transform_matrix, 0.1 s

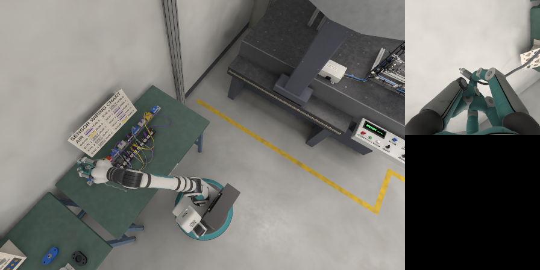R 508 284 1604, 91 36 -21, -35 93 9, 21, tips 0 23 110, 10 -2 144, -16 -18 82, -5 8 143, -23 -7 146. Base. Camera -33 178 2529, 21 -33 -92, -80 -59 3
matrix: -0.232 -0.346 0.909 0.508 0.013 0.934 0.358 0.284 -0.973 0.095 -0.212 1.604; gripper: 0.021; thumb: 0.000 0.023 0.110; index: 0.010 -0.002 0.144; middle: -0.016 -0.018 0.082; ring: -0.005 0.008 0.143; little: -0.023 -0.007 0.146
base: 0.000 0.000 0.000

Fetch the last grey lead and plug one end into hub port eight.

matrix: -0.231 -0.346 0.909 0.508 0.015 0.933 0.359 0.284 -0.973 0.096 -0.210 1.604; gripper: 0.018; thumb: 0.000 0.028 0.100; index: 0.004 0.002 0.139; middle: -0.013 -0.017 0.093; ring: 0.002 0.001 0.138
